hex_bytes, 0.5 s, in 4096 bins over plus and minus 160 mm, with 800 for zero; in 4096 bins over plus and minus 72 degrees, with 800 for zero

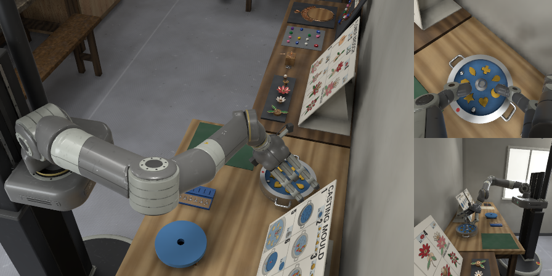R 246 1041 951, 54 82 18, 41 -7 -91, 46, tips 0 -34 160, 30 124 157, 0 35 166, -30 123 158. Camera 1122, -1 69 72, 100 1 0

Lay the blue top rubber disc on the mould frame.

3797AD2F78306D57FF0AE80058C86A800800800800A09814800800800
